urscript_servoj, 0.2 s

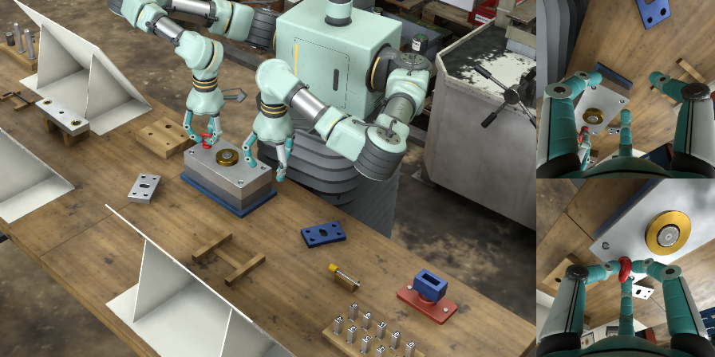R joints 119 44 -109 137 -103 91 -132, 346 -180 123, 3 0 -100, 97 22 2, 19, tips 0 -17 144, 14 9 144, -15 11 145. L joints 94 21 -73 118 -126 132 106, 384 51 163, 0 0 -100, 57 82 0, 76, tips 0 46 147, 40 -23 147, -40 -23 147. Torso joints 326. Camera 1532 830 1243, -64 -44 -63, -57 82 1
servoj([2.0769, 0.7642, -1.9089, 2.3839, -1.8043, 1.5930, -2.3052]) # right
rq_move(221) # right
set_thumb([0.000, -0.017, 0.144]) # right
set_index([0.014, 0.009, 0.144]) # right
set_middle([-0.015, 0.011, 0.145]) # right
servoj([1.6432, 0.3655, -1.2664, 2.0536, -2.2048, 2.3069, 1.8420]) # left
rq_move(118) # left
set_thumb([0.000, 0.046, 0.147]) # left
set_index([0.040, -0.023, 0.147]) # left
set_middle([-0.040, -0.023, 0.147]) # left
set_torso([0.326])

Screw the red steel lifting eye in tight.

servoj([2.0495, 0.7724, -1.8687, 2.3889, -1.8196, 1.6326, -1.8578]) # right
rq_move(255) # right
set_thumb([0.000, -0.011, 0.142]) # right
set_index([0.006, 0.004, 0.140]) # right
set_middle([-0.004, 0.003, 0.139]) # right
servoj([1.6435, 0.3654, -1.2647, 2.0572, -2.2046, 2.3080, 1.8451]) # left
rq_move(119) # left
set_thumb([0.000, 0.045, 0.147]) # left
set_index([0.040, -0.024, 0.147]) # left
set_middle([-0.041, -0.023, 0.147]) # left
